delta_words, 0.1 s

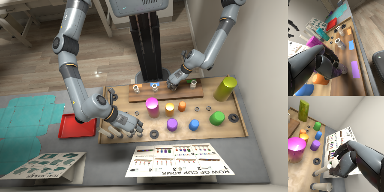R -146 688 184, 1 100 0, 91 -1 -42, 40, tips 17 19 123, 26 75 125, 6 75 125, -13 40 67. L 72 841 472, 1 100 -1, 89 0 46, 22, tips 17 -27 123, 25 -67 125, 6 -64 124, -13 -41 65. Base. Camera 948, -12 89 43, 99 14 0

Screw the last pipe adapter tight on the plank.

R right 0t500500500i500499500m500500500r500500501 L left 1 down 1 cw 20 close 16t502480493i499512497m500510496r500500497 B500500500
